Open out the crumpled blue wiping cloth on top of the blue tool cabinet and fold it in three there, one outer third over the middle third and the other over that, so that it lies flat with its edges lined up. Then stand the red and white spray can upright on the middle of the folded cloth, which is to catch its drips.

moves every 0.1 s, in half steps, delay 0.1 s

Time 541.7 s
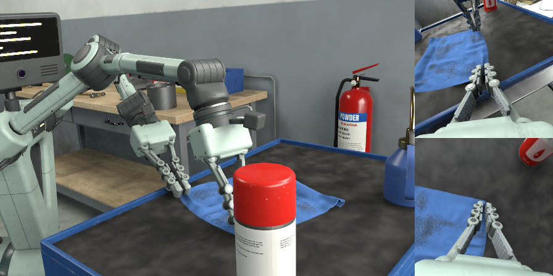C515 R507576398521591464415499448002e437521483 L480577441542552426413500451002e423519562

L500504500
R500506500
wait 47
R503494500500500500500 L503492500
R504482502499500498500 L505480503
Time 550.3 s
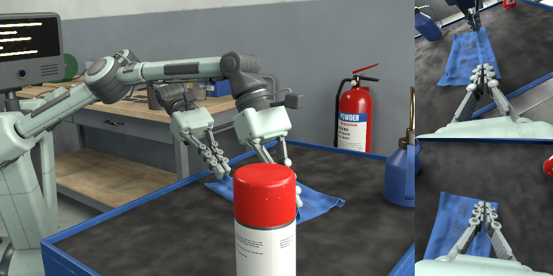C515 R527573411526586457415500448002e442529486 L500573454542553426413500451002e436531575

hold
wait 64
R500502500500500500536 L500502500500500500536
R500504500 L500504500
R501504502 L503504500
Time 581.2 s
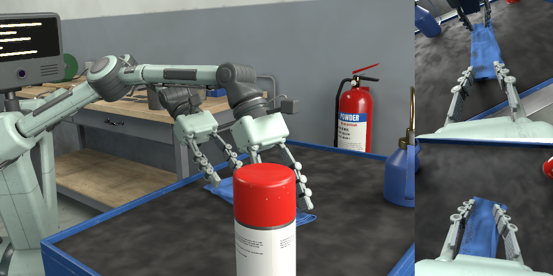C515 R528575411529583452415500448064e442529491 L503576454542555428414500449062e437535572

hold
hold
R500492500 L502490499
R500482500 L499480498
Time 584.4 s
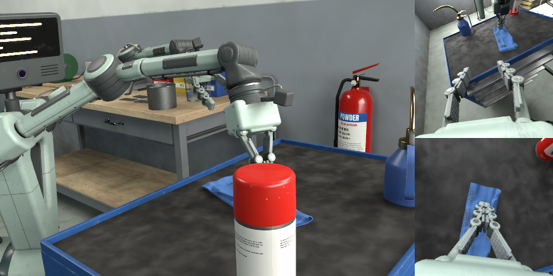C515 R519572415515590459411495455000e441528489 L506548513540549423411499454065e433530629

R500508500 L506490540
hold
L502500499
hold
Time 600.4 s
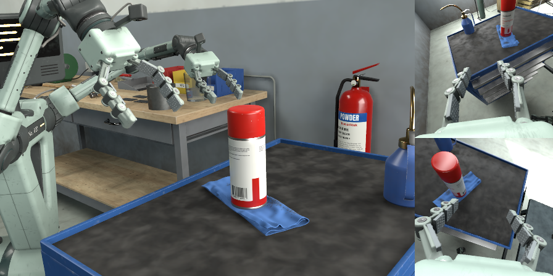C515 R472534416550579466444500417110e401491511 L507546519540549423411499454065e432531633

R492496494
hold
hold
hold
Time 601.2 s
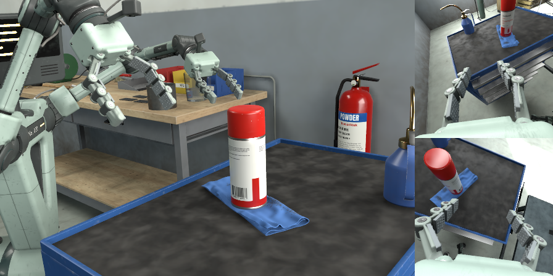C515 R471533415549580466443500418110e401491511 L507546519540549423411499454065e432531633

hold
hold
hold
hold
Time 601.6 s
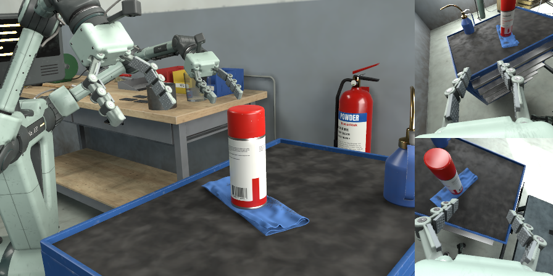C515 R471533415549580466443500418110e401491511 L507546519540549423411499454065e432531633

done
